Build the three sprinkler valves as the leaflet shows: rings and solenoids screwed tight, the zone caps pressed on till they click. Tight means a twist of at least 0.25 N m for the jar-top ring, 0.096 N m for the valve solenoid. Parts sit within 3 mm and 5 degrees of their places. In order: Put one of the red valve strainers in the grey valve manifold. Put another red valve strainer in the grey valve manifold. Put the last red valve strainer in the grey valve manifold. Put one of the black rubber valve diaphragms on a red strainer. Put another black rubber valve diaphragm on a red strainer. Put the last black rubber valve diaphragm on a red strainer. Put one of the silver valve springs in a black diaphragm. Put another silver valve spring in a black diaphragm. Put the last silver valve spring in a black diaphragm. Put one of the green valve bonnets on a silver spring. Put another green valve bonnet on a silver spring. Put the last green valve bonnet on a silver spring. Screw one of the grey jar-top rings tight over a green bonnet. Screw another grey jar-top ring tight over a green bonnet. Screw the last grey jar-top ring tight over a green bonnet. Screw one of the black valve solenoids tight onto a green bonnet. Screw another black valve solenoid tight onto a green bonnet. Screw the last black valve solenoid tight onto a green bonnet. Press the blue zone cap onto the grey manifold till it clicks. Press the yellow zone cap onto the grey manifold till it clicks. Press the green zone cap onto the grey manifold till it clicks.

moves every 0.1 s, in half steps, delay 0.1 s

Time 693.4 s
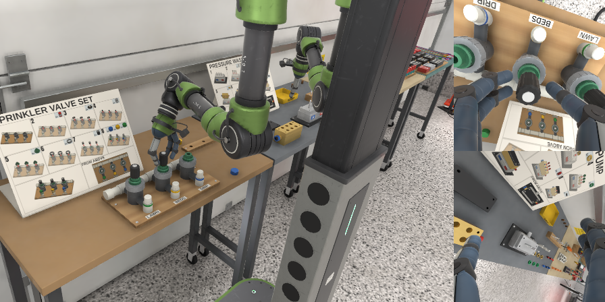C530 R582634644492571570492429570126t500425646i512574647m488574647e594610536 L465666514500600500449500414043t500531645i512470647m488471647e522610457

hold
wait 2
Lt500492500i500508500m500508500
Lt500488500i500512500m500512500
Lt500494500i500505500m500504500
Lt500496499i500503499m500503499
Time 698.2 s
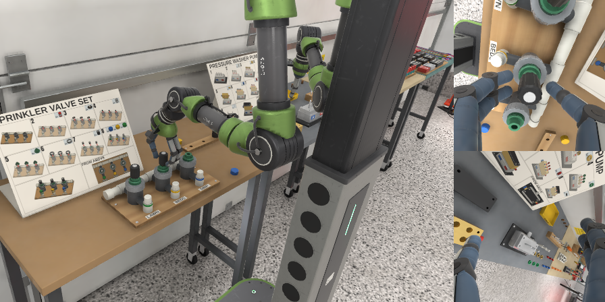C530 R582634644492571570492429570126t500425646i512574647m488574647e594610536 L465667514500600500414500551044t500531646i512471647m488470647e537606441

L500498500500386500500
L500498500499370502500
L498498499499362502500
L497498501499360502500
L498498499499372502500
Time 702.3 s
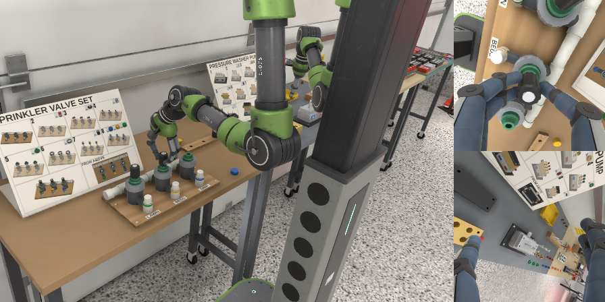C530 R582634644492571570492429570126t500425646i512574647m488574647e594610536 L465667515500600499413501549021t500520645i512482646m488482646e537606441

hold
hold
hold
hold
Lt500492497i500503499m500504499
Lt500497499i500501500m500501500
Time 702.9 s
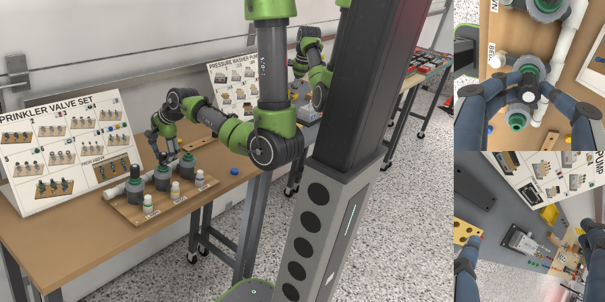C530 R582634644492571570492429570126t500425646i512574647m488574647e594610536 L465667515500600500418500558023t500521645i512482646m488481646e538605441

Lt500501500i500499500m500499500
Lt500502500i500498500m500498500
Lt500503500i500496500m500497500
Lt500504500i500495500m500495500
Lt500509500i500491500m500491500
Lt500507500
hold
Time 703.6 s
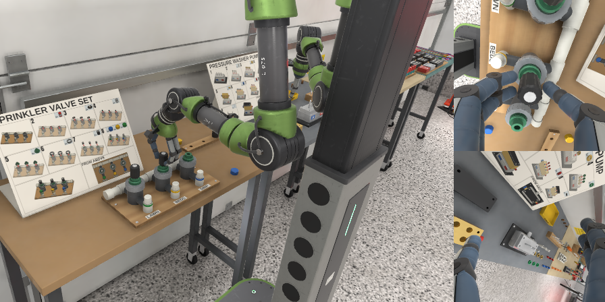C530 R582634644492571570492429570126t500425646i512574647m488574647e594610536 L465667514500600500418500558037t500528646i512474646m488474646e538605441

Li500497501m500497500
L501500498500498500500
L503500499500484500500
L503500499500464500500
L503498499500434500500
L501498498500408500500
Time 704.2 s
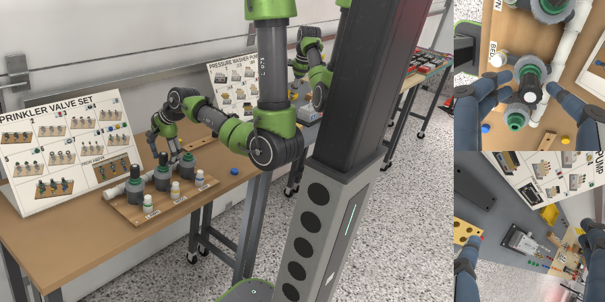C530 R582634644492571570492429570126t500425646i512574647m488574647e594610536 L465667514500600500414500551044t500531646i512470647m488470646e537606441

L500498500500384500500
L497498501500370500500
L497498501499362502500
L497498501499360502500
L497498501499372502500
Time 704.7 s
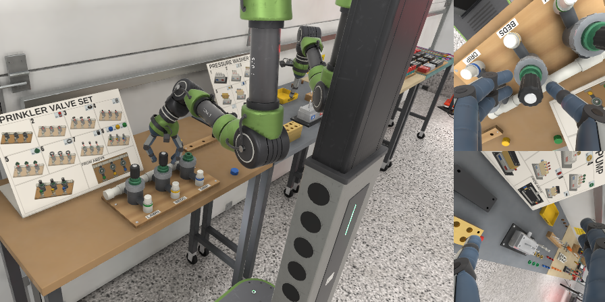C530 R582634644492571570492429570126t500425646i512574647m488574647e594610536 L465667514501600501406501467044t500531646i512470647m488470646e527609449

L500498500497388501500
L501498498497414501500
L502498497498438499500
L502498497498464499500
hold
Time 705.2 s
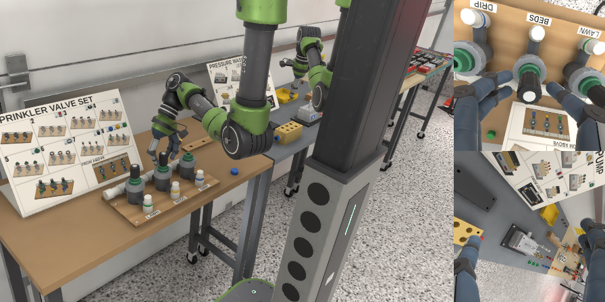C530 R582634644492571570492429571126t500425646i512574647m488574647e594610536 L465667515500600500447500415044t500531646i512470647m488470646e522610457

hold
L501500498500498500500
hold
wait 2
Lt500491500i500509500m500508500
Lt500488500i500513500m500512500
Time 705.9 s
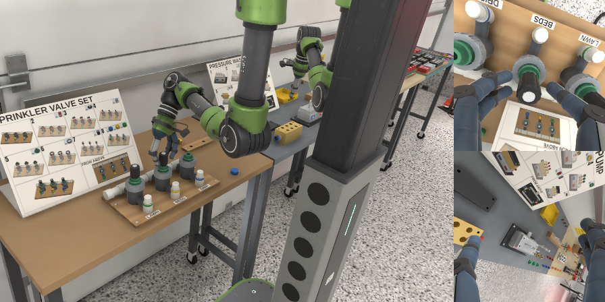C530 R582634644492571570492430571126t500425646i512574647m488574647e594610536 L465667515500600500451500413044t500531646i512470647m488470646e521610458

Lt500492500i500508500m500508500
Lt500496499i500504499
Lt500494498i500505498m500504499
Lt500491497i500506498m500506498
hold
Li500506499
Lm500505499
hold
L501498498500506500500
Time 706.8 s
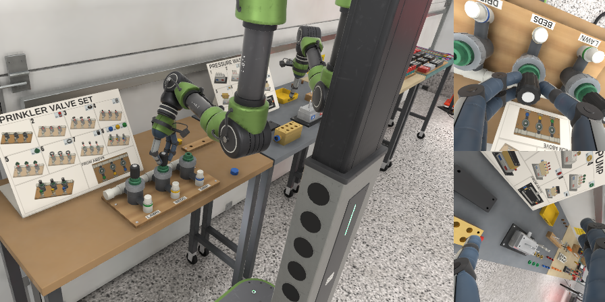C530 R582634644492571570492429570126t500425646i512574647m488574647e594610536 L465667514500600500451500413021t500520645i512482646m488481646e521610458

L501498498500518500500i500505498
L501498498500538500500
L501498498500560500500
L501498498500580500500
L501498498500596500500
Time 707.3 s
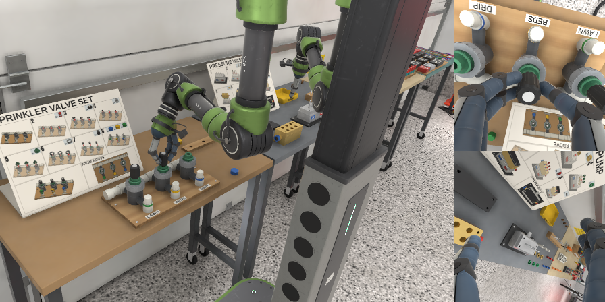C530 R582634644492571570492429570126t500425646i512574647m488574647e594610536 L465667514500600500437500423021t500520645i512482646m488482646e523610455

L501498498502606501500
L502498497502614501500
L502500497502616501500
L504500498502616501500
L504498498502608501500
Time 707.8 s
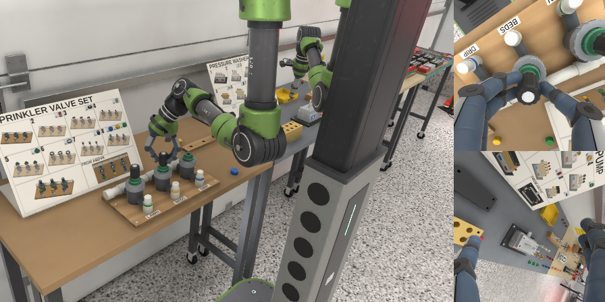C530 R582634644492571570492429570126t500425646i512574647m488574647e594610536 L465667515501600500400501494021t500520645i512482646m488482646e531607444

L502498497502598501500
L502498497501582503500
L502500497501564503500
L502500497502542501500
hold
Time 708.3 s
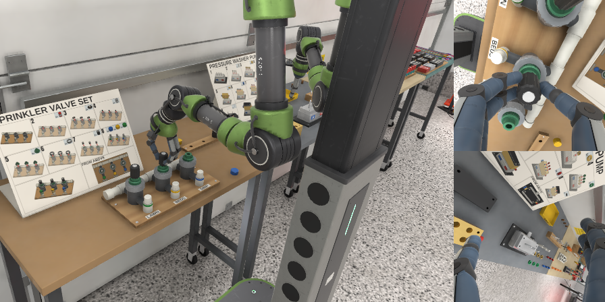C530 R582634644492571570492430571126t500425646i512574647m488574647e594610536 L465667515500600499413501549021t500520645i512482646m488482646e537606441

L502498497503510499500
hold
hold
L502500497500500500500
Lt500494498i500504499m500503499
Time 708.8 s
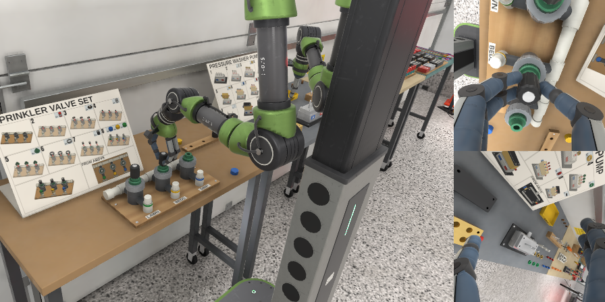C530 R582634644492571570492429571126t500425646i512574647m488574647e594610536 L465667515500600500418500558021t500521645i512482646m488482646e538606441

Lt500498500i500501500m500501500
Lt500501500i500499500m500499500
Lt500502500i500498500m500498500
Lt500503500i500496500m500496500
Lt500504500i500495500m500495500
Lt500509500i500491500m500491500
L501498498t500507500i500492500m500492500
Lt500504500
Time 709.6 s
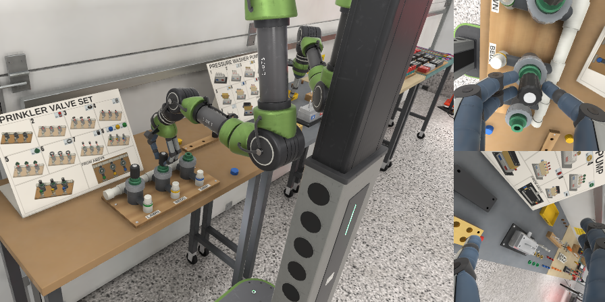C530 R582634644492571570492429570126t500425646i512574647m488574647e594610536 L465667514500600500418500558034t500527645i512477646m488476646e538605441

hold
L501500498500498500500
L501500498500484500500i500499500
L503500499500464500500
L503500499500434500500
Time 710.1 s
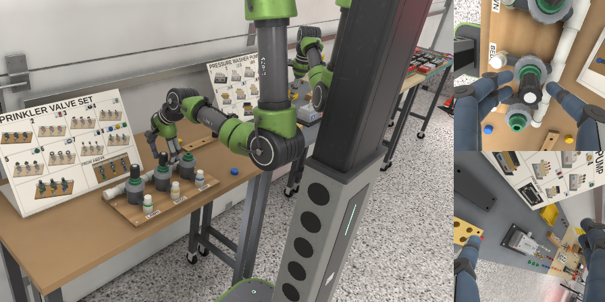C530 R582634644492571570492429570126t500425646i512574647m488574647e594610536 L465667514500600500417500556043t500531645i512471646m488471646e538606441

L503500499500408500500
L500498500500384500500
L497496501499370502500
L497496501499362502500
L497496501499360502500
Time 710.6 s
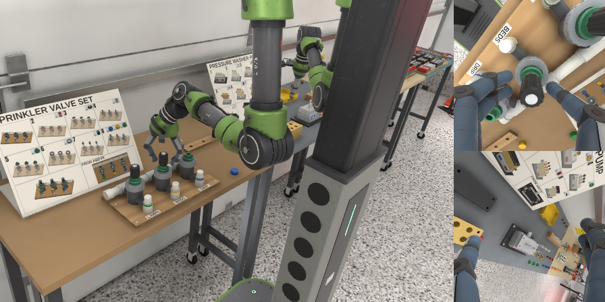C530 R582634644492571570492429570126t500425646i512574647m488574647e594610536 L466667514502600500400502496043t500531645i512470646m488471646e531607444

L498496499499372502500
L500498500497388501500
L501498498497414501500
L501498498498438499500
L501498498498462499500
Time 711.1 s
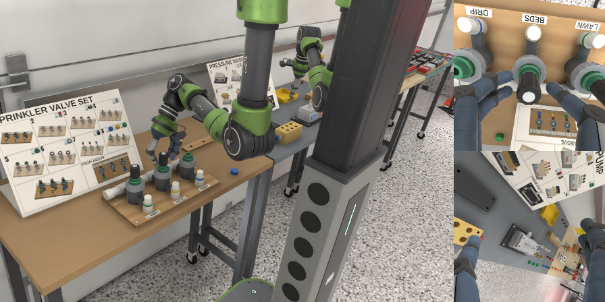C530 R582634644492571570492430571126t500425646i512574647m488574647e594610536 L465667515500600501438500422043t500531645i512470646m488471646e523609455

hold
hold
hold
hold
Lt500496500i500504500m500504500
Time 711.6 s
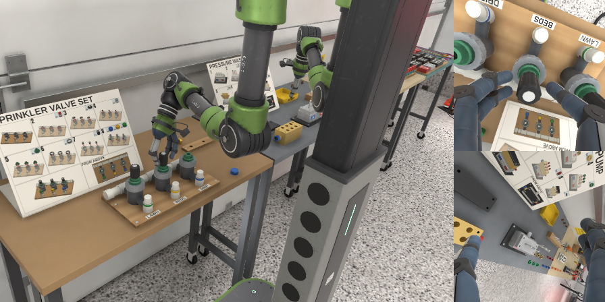C530 R582634644492571570492429570126t500425646i512574647m488574647e594610536 L465667515500600500452500412043t500531645i512470646m488471646e521610458

L501500498t500488500i500511500m500511500
Lt500488500i500511500m500511500
Lt500498500i500501500m500502500
L501500498t500496498i500503499m500503499
Lt500492497i500505498m500505498
